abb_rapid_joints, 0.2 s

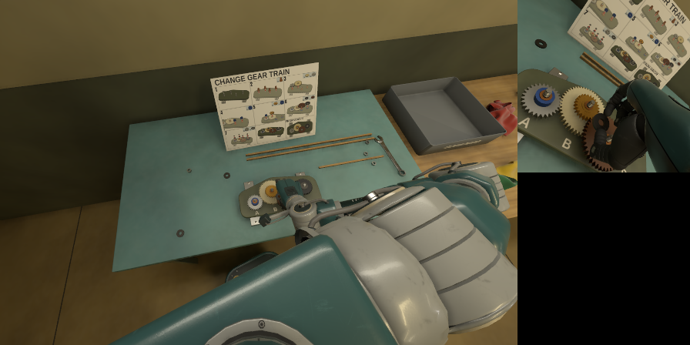R joints -2 63 -66 130 -26 -73 102, 292 -205 937, 13 -3 -99, 96 -24 13, 11, tips 18 28 107, 18 64 108, 6 44 67, -10 42 60, -21 41 54. Torso joints 914. Base. Camera 107 -32 1615, 40 -19 -90, -43 -90 0
MoveAbsJ [-1.7,63.5,-66.2,130.1,-26.2,-72.6,101.6], vmax, fine, tool0;
g_MoveTo 11.1;
Set_thumb [17.8,28.0,106.6];
Set_index [17.9,64.4,108.0];
Set_middle [6.2,43.8,67.1];
Set_ring [-10.0,41.6,59.6];
Set_little [-21.3,40.6,53.8];
Set_torso [914.2];
Set_base [0.0,0.0,0.0];

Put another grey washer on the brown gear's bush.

MoveAbsJ [-4.4,68.2,-65.6,128.3,-29.2,-68.1,106.9], vmax, fine, tool0;
g_MoveTo 8.5;
Set_thumb [17.7,29.6,105.6];
Set_index [18.4,60.9,106.5];
Set_middle [6.3,43.8,66.7];
Set_ring [-10.1,41.8,59.6];
Set_little [-21.2,40.7,54.5];
Set_base [0.0,-0.1,0.0];
